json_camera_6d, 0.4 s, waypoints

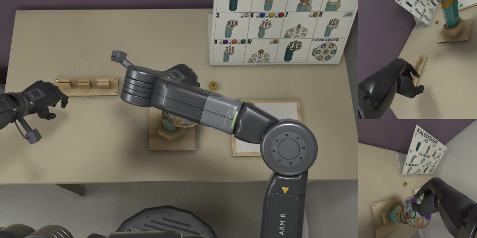R -1 -68 942, 5 38 92, 73 -64 23, 5, tips 15 32 124, 16 59 126, 6 45 63, -10 43 56, -22 42 50. L -333 -25 1015, -2 30 95, -65 72 -24, 13, tips 15 -27 125, 15 -67 125, 7 -44 74, -10 -40 66, -21 -39 60. Base. Camera 1091, 1 -31 -95
{"right": {"position": [-0.001, -0.068, 0.942], "rotation": [-0.683, -0.662, 0.308, 0.729, -0.645, 0.232], "gripper": 0.005, "thumb": [0.015, 0.032, 0.124], "index": [0.016, 0.059, 0.126], "middle": [0.006, 0.045, 0.063], "ring": [-0.010, 0.043, 0.056], "little": [-0.022, 0.042, 0.050]}, "left": {"position": [-0.333, -0.025, 1.015], "rotation": [0.756, 0.627, -0.187, -0.654, 0.717, -0.240], "gripper": 0.013, "thumb": [0.015, -0.027, 0.125], "index": [0.015, -0.067, 0.125], "middle": [0.007, -0.044, 0.074], "ring": [-0.010, -0.040, 0.066], "little": [-0.021, -0.039, 0.060]}, "base": [0.000, 0.000, 0.000]}

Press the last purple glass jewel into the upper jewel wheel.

{"right": {"position": [-0.001, -0.068, 0.940], "rotation": [-0.683, -0.661, 0.309, 0.729, -0.645, 0.232], "gripper": 0.000, "thumb": [0.016, 0.045, 0.120], "index": [0.018, 0.047, 0.121], "middle": [0.006, 0.045, 0.063], "ring": [-0.010, 0.044, 0.056], "little": [-0.021, 0.042, 0.050]}, "left": {"position": [-0.333, -0.025, 1.015], "rotation": [0.756, 0.627, -0.187, -0.654, 0.717, -0.240], "gripper": 0.013, "thumb": [0.015, -0.027, 0.125], "index": [0.015, -0.066, 0.125], "middle": [0.007, -0.044, 0.074], "ring": [-0.010, -0.040, 0.066], "little": [-0.021, -0.039, 0.060]}, "base": [0.000, 0.000, 0.000]}
